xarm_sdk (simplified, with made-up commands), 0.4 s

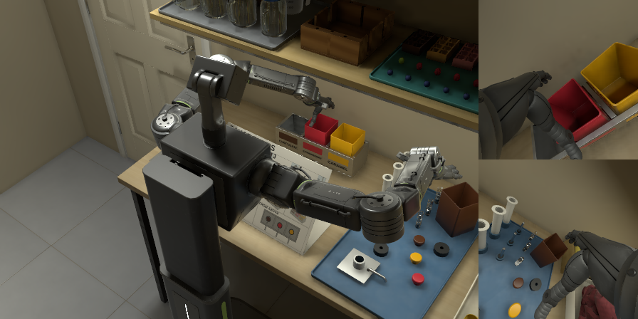R 428 -500 253, 0 0 -100, 97 -26 0, 81, tips 12 -31 88, 17 110 90, 3 110 91, -11 111 87, -26 105 70. L 623 -2 174, -2 -2 -100, -100 1 2, 81, tips 12 31 88, 18 -111 90, 3 -110 91, -11 -111 88, -26 -105 69. Base. Camera -767 -805 1391, 56 50 -66, 62 -78 -6
right.set_servo_cartesian([428.4, -500.2, 252.8, 180.0, -0.1, 75.0])
right.set_gripper_position(850)
right.move_thumb(12.4, -31.1, 88.5)
right.move_index(17.3, 110.3, 89.6)
right.move_middle(3.2, 110.3, 90.7)
right.move_ring(-10.7, 110.8, 87.5)
right.move_little(-26.0, 105.2, 69.8)
left.set_servo_cartesian([623.2, -2.5, 173.5, 178.7, -0.9, -90.4])
left.set_gripper_position(850)
left.move_thumb(12.5, 31.1, 88.3)
left.move_index(18.3, -110.6, 89.9)
left.move_middle(3.4, -110.4, 90.6)
left.move_ring(-10.8, -110.8, 87.6)
left.move_little(-25.9, -105.3, 69.5)
base.move(0.0, 0.0, 0.0)

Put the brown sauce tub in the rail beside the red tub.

right.set_servo_cartesian([428.4, -500.1, 252.9, 179.8, 0.0, 75.0])
right.move_thumb(12.2, -31.2, 89.1)
right.move_middle(3.2, 109.7, 91.3)
right.move_ring(-10.6, 110.7, 87.8)
right.move_little(-25.5, 105.0, 70.3)
left.set_servo_cartesian([611.4, 68.1, 196.0, 179.2, -0.8, -91.4])
left.move_thumb(12.8, 31.0, 88.2)
left.move_index(18.2, -110.6, 89.9)
left.move_middle(3.5, -110.8, 90.3)
left.move_ring(-10.8, -110.6, 87.8)
left.move_little(-25.9, -105.1, 70.6)
base.move(-0.1, 0.0, 0.0)
